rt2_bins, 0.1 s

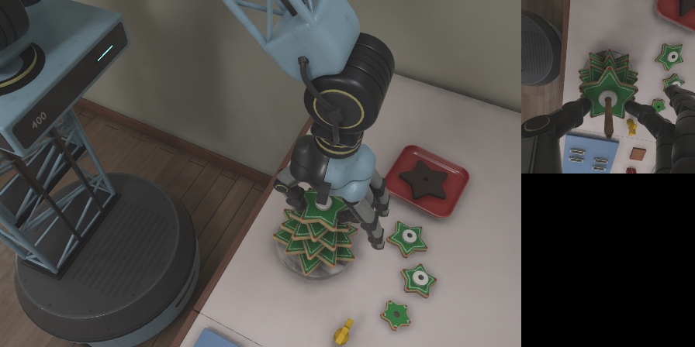R 702 -15 167, 0 3 -100, 100 8 0, 51, tips 0 -38 175, 30 95 176, 0 36 178, -30 97 176. Camera 746 -380 759, -23 54 -81, 92 39 0

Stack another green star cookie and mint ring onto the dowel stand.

0 128 128 127 128 128 128 194 128 128 128 128 128 128 128 128 128 128 128 128
